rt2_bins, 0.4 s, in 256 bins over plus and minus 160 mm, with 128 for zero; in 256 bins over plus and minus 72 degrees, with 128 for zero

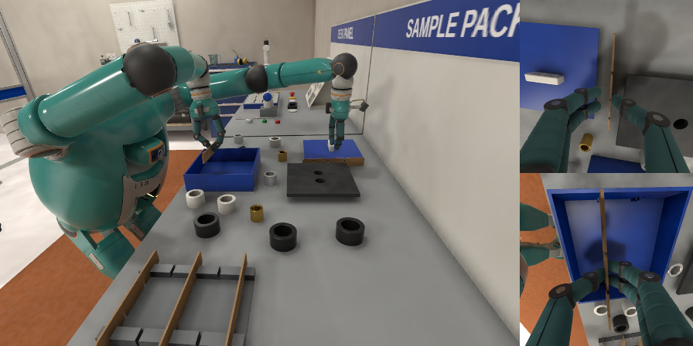R 317 104 953, 13 -6 -99, 95 29 11, 0, tips 0 -8 144, 12 6 146, -12 6 146. L 675 280 933, -4 10 -99, 31 -95 -11, 14, tips 0 16 145, 12 -15 146, -12 -15 146. Base. Camera 780 -595 1247, -36 83 -43, 93 38 -5

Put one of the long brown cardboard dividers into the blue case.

0 127 129 125 128 128 128 255 128 128 128 128 128 128 128 128 128 128 129 126 128 128 128 226 128 128 128 128 128 128 128 128 128 128 128 128
